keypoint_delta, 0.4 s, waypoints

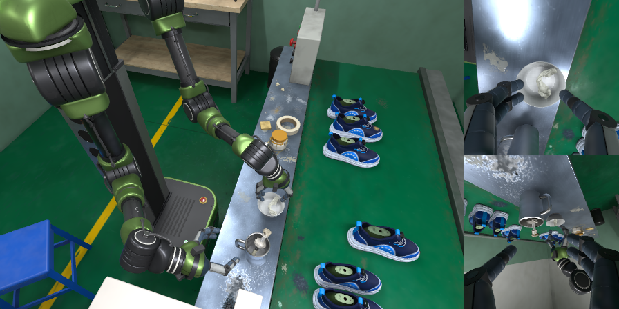R -32 743 288, 65 57 51, -62 0 79, 79, tips 0 -49 145, 12 48 147, -12 48 146. L 136 850 510, 0 100 0, 98 0 -20, 56, tips 0 37 146, 12 -36 147, -12 -35 147. Camera 1680, -1 77 64, 100 1 0

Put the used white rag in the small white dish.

R500500500502500496497499504t500501500i500500500m500500500 L494470516525499493479501503t500512500i500488500m500488500
